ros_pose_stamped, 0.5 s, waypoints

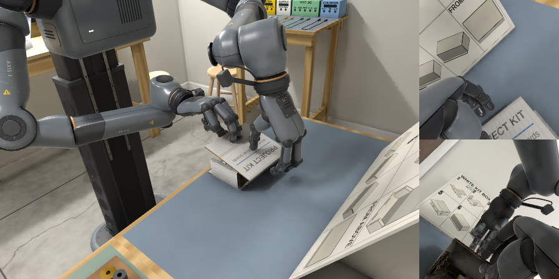R 507 -13 64, 70 -6 -71, 71 -6 70, 7, tips 18 40 121, 25 63 125, 6 63 125, -14 43 56. L 607 -22 59, -39 4 -92, -92 8 39, 50, tips 17 -14 124, 27 -80 125, 6 -80 125, -13 -40 67. Base. Camera 884 -459 418, -60 61 -52, 74 66 -8
right_pose: {position: {x: 0.5073, y: -0.0127, z: 0.0643}, orientation: {x: 0.682, y: 0.624, z: 0.258, w: 0.281}}
right_gripper: {position: 0.0066}
right_thumb: {thumb_x: 0.0178, thumb_y: 0.0398, thumb_z: 0.1211}
right_index: {index_x: 0.0249, index_y: 0.0625, index_z: 0.1253}
right_middle: {middle_x: 0.0056, middle_y: 0.0634, middle_z: 0.1248}
right_ring: {ring_x: -0.0135, ring_y: 0.0426, ring_z: 0.0562}
left_pose: {position: {x: 0.6072, y: -0.0224, z: 0.0594}, orientation: {x: 0.661, y: -0.724, z: -0.146, w: 0.133}}
left_gripper: {position: 0.0502}
left_thumb: {thumb_x: 0.0169, thumb_y: -0.0136, thumb_z: 0.1238}
left_index: {index_x: 0.0266, index_y: -0.0801, index_z: 0.1249}
left_middle: {middle_x: 0.0056, middle_y: -0.0803, middle_z: 0.1247}
left_ring: {ring_x: -0.0131, ring_y: -0.0402, ring_z: 0.0673}
base: {forward: 0.0000, left: 0.0000, turn_left: 0.000}

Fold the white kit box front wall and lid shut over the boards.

right_pose: {position: {x: 0.4818, y: -0.0113, z: 0.0623}, orientation: {x: 0.714, y: 0.655, z: 0.164, w: 0.184}}
right_gripper: {position: 0.0341}
right_thumb: {thumb_x: 0.0169, thumb_y: 0.0212, thumb_z: 0.1229}
right_index: {index_x: 0.0260, index_y: 0.0755, index_z: 0.1236}
right_middle: {middle_x: 0.0056, middle_y: 0.0765, middle_z: 0.1235}
right_ring: {ring_x: -0.0134, ring_y: 0.0405, ring_z: 0.0651}
left_pose: {position: {x: 0.6072, y: -0.0223, z: 0.0598}, orientation: {x: 0.661, y: -0.724, z: -0.146, w: 0.133}}
left_gripper: {position: 0.0498}
left_thumb: {thumb_x: 0.0167, thumb_y: -0.0135, thumb_z: 0.1237}
left_index: {index_x: 0.0267, index_y: -0.0798, index_z: 0.1248}
left_middle: {middle_x: 0.0056, middle_y: -0.0797, middle_z: 0.1244}
left_ring: {ring_x: -0.0131, ring_y: -0.0402, ring_z: 0.0674}
base: {forward: 0.0000, left: 0.0000, turn_left: 0.001}
